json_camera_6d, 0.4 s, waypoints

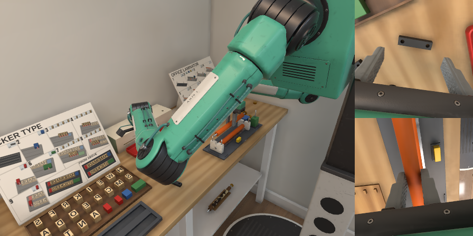R 256 22 1139, 5 87 49, 74 30 -61, 21. L -128 157 1003, 5 87 49, -27 -46 85, 86. Base. Camera 694, -5 -87 -49
{"right": {"position": [0.256, 0.022, 1.139], "rotation": [0.675, -0.394, 0.624, 0.737, 0.302, -0.605], "gripper": 0.021}, "left": {"position": [-0.128, 0.157, 1.003], "rotation": [-0.963, 0.171, -0.208, -0.265, -0.462, 0.846], "gripper": 0.086}, "base": [0.000, 0.000, 0.000]}

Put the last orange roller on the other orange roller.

{"right": {"position": [0.260, 0.034, 1.147], "rotation": [0.673, -0.395, 0.625, 0.738, 0.298, -0.606], "gripper": 0.010}, "left": {"position": [-0.129, 0.158, 1.004], "rotation": [-0.963, 0.172, -0.208, -0.265, -0.462, 0.846], "gripper": 0.086}, "base": [0.000, 0.000, 0.000]}
